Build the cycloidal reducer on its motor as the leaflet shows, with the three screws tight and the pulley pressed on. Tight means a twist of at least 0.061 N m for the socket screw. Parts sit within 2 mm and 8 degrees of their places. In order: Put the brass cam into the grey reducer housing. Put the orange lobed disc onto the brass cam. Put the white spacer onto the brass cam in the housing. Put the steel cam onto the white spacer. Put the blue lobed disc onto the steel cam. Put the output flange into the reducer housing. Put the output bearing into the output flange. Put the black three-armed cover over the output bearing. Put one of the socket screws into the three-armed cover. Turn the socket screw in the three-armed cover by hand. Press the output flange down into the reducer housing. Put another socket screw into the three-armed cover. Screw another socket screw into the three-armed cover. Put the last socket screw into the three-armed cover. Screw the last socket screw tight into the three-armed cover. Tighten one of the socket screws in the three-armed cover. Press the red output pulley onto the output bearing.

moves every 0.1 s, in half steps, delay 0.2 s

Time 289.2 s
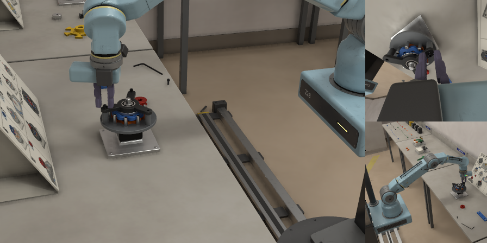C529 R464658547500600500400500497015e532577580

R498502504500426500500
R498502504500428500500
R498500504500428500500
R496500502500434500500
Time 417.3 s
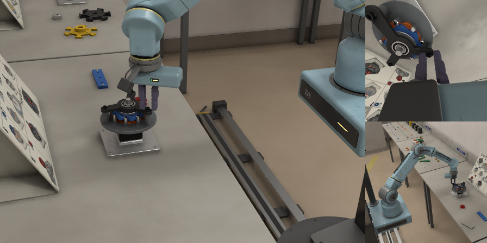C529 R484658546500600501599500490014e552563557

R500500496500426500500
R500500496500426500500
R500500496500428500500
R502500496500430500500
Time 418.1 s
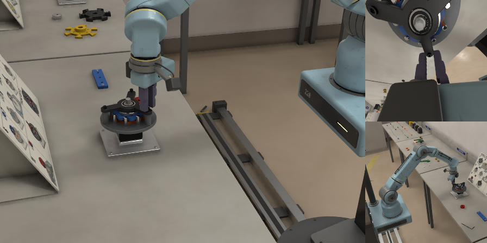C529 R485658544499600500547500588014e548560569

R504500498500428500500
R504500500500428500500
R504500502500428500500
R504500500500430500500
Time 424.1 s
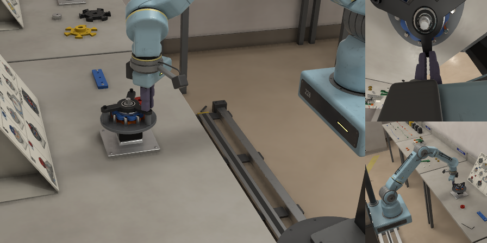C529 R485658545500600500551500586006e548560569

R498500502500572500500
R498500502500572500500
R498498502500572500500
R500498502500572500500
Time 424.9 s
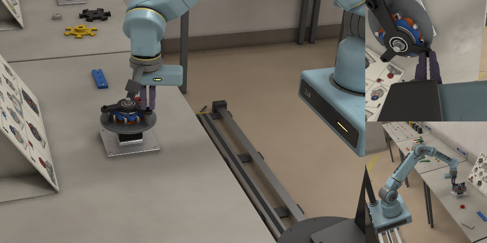C529 R485658545500600500600500492006e552562559

R502498502500572500500
R502498502500574502500
R502498502500566500500
R502498500500542500500
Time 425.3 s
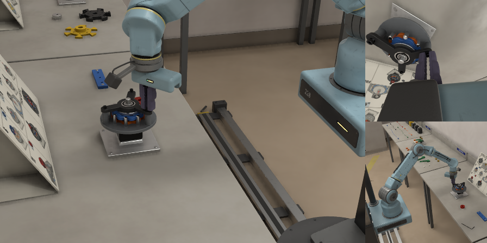C529 R485658546500600500576500435006e555565552

hold
hold
hold
hold
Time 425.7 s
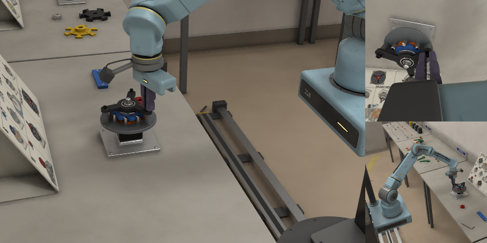C529 R485658546500600500562500422006e556566550

hold
hold
R502496500
hold
hold
R500500500
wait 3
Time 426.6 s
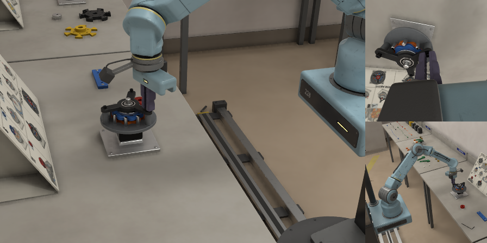C529 R485658546500600500563500422006e556566550

R500500500500500500508
hold
hold
hold
hold
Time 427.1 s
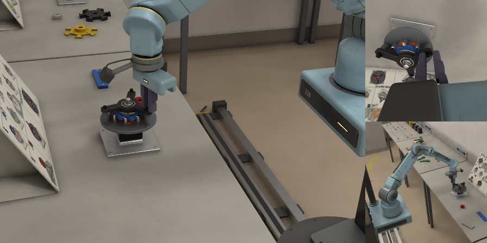C529 R485658546500600500563500422014e556566550

R498498502
R498498504500488500500
R496498504500460500500
R496498500500438500500
R496498498500428500500
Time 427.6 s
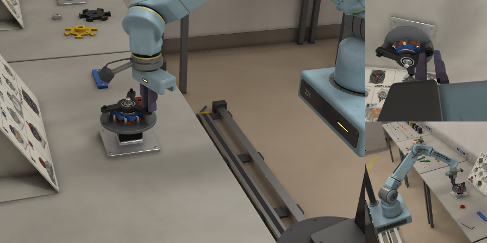C529 R485657546500600500566500424014e556565550

R498500496500426500500
R498500498500428500500
R498500496500428500500
R498500496500428500500
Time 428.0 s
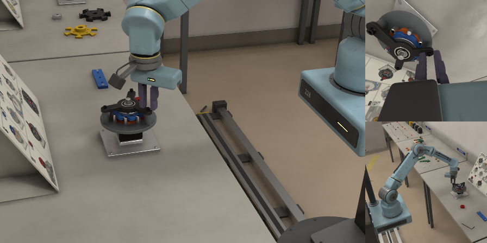C529 R484657546500600500594500467014e553563556

R500500496500428500500
R500500496500428500500
R502500494500426500500
R500500496500428500500
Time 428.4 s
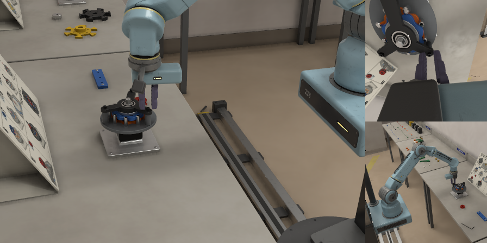C529 R484657545500600500598500521014e551562561

R502500496500428500500
R502500496500428500500
R504498498500428500500
R504498498500428500500
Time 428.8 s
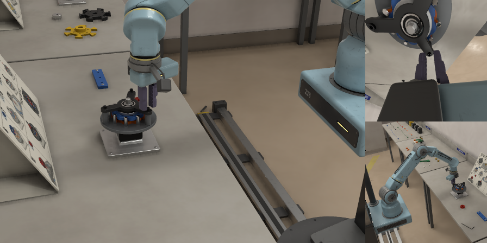C529 R485657544500600500566500575014e549561567

R502500498500428500500
R502500498500428500500
R504500498500428500500
R504500500500428500500
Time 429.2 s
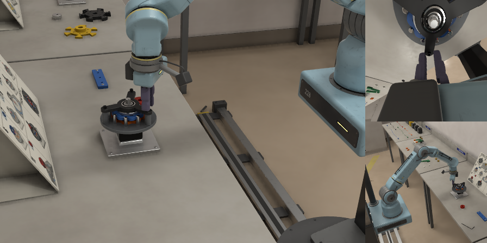C529 R485657544500600500516500599014e547560572

R504500500500428500500
R506500500500428500500
R506500500500428502500
R504500502500428500500
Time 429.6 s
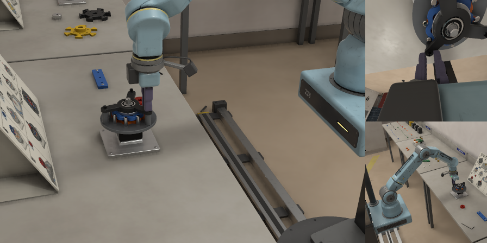C529 R486657544500600500468500595014e545560575

R502500502500428500500
R502502504500428500500
R504500504500428500500
R504500504500426500500
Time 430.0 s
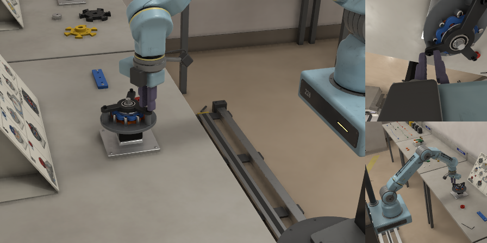C529 R487657544500600500423500563014e544560580

R502500504500428500500
R502500504500428500500
R500500504500428500500
R500500504500428500500
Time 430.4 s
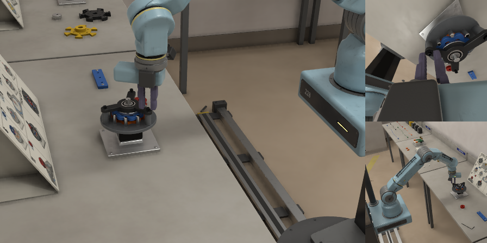C529 R487657545500600500401500513014e542560585

R500500504498428500500
R500500504498428500500
R498500504500428500500
R498500504500428500500e487512523
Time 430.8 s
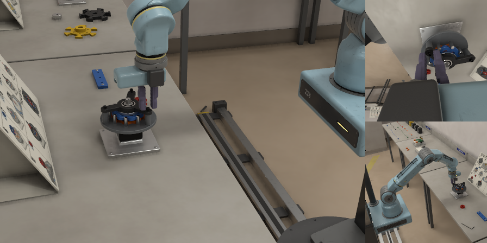C529 R487657546500600499412500453014e539562591

R498500504500428500500
R496500504500426500500
R496500500500440500500
R498500498500470500500
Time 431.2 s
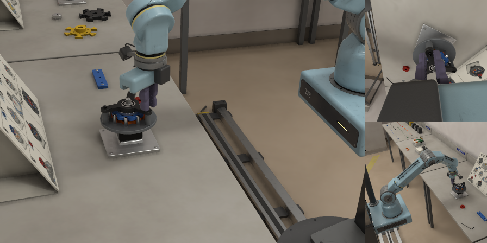C529 R487657547500600500451500413014e537564596

R498500496
hold
R500500498500500500500
R500500500500500500493
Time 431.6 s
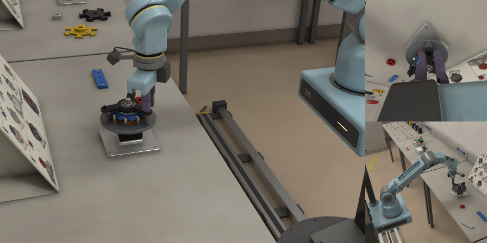C529 R486657546500600500470500405014e537565596

hold
hold
hold
hold
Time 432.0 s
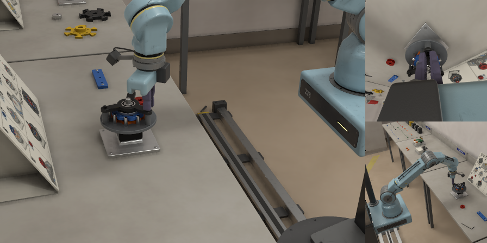C529 R486657546500600500470500405005e537565596

hold
hold
hold
R500502500
hold
R500504500
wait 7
R500500500
hold
hold
hold
R500500500500500500510
R500502500
R498504500
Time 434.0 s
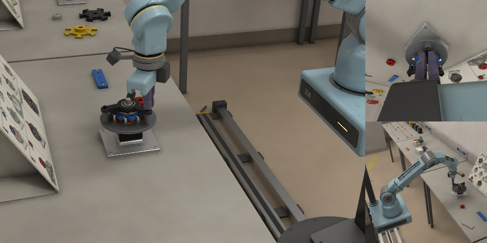C529 R486657546500600500470500405004e537565596

hold
R500502500
hold
R502500502
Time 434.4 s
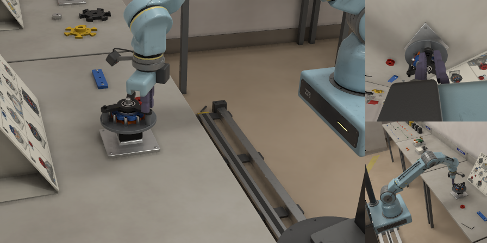C529 R486658546500600500470500405015e536566596

hold
R500502502
hold
R500504500
